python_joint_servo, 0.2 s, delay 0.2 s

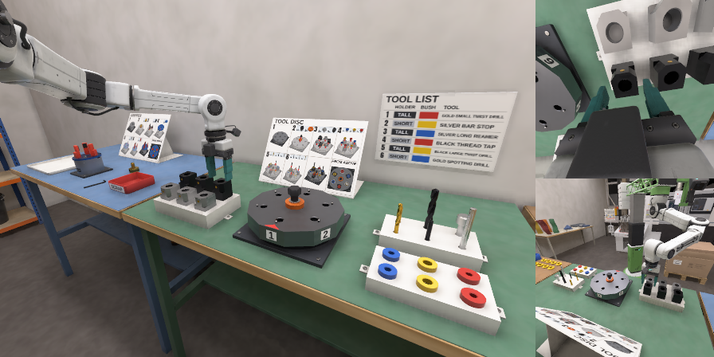R joints -12 77 99 85 -78 -80 145, 747 -277 131, 0 0 -100, 65 76 0, 63. Torso joints 554. Base. Camera -59 -325 415, 92 -13 -36, -16 -99 -4
arm.servo_j([-0.216, 1.352, 1.728, 1.491, -1.361, -1.403, 2.534])
arm.gripper.move(0.063)
torso.move(0.554)
base.move(0.000, 0.000, 0.000)

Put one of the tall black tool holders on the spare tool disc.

arm.servo_j([-0.210, 1.314, 1.747, 1.459, -1.330, -1.376, 2.548])
